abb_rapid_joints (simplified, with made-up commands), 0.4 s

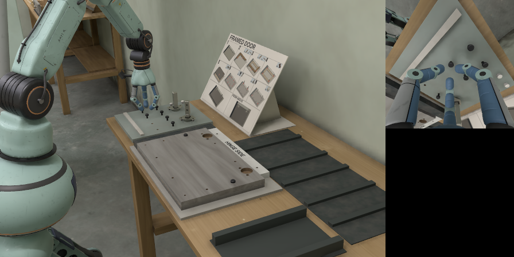R joints -33 29 104 -8 41 24, 394 266 52, 0 -1 -100, 97 26 0, 25, tips 0 -20 147, 18 10 147, -18 10 147. Torso joints 255. Base. Camera -71 -1340 699, 34 84 -41, 92 -40 -5
MoveAbsJ [-32.9,28.5,103.8,-8.1,40.8,23.8], v10, fine, tool0;
g_MoveTo 24.9;
Set_thumb [0.0,-20.5,146.9];
Set_index [17.8,10.2,146.6];
Set_middle [-17.6,10.2,146.5];
Set_torso [255.0];
Set_base [0.0,0.0,0.0];

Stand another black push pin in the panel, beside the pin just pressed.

MoveAbsJ [-32.9,30.5,103.8,-8.2,38.6,24.1], v50, fine, tool0;
g_MoveTo 24.7;
Set_thumb [0.0,-20.6,146.9];
Set_index [17.8,9.8,147.0];
Set_middle [-17.8,10.5,147.3];
Set_base [0.0,-0.1,0.0];
